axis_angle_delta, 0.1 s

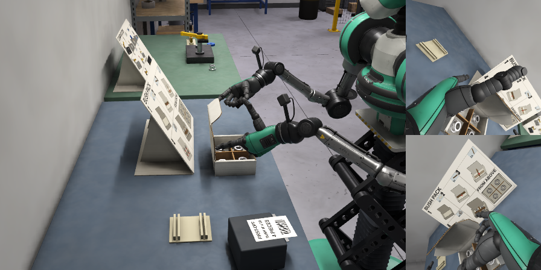R 515 -138 173, 42 88 -22, 77 -47 -43, 83, tips 15 -12 123, 24 122 116, 5 50 113, -10 40 66, -22 39 60. L 526 87 171, 38 -90 -21, -79 -43 43, 53, tips 122 -16 48, 25 -132 109, 6 -36 72, -9 -33 67, -20 -34 62. Base. Camera 712 1135 717, -6 -88 -47, -100 8 -1

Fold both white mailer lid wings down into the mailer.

right position: 1.2 1.2 -0.5; rotation: -0.44 -0.31 -0.84 4.7; gripper: 8.2; thumb: 0.0 0.0 0.0; index: 0.1 0.4 -0.3; middle: 0.0 -0.8 -0.6; ring: 0.0 0.0 0.0; little: 0.0 0.0 0.0
left position: 1.4 -1.2 -0.7; rotation: 0.45 -0.29 0.84 4.7; gripper: 5.1; thumb: 0.1 -0.3 -0.6; index: 0.0 -0.3 -0.3; middle: 0.0 0.1 0.0; ring: 0.1 0.1 0.0; little: 0.0 0.0 0.1
base: 0.0 0.0 0.0
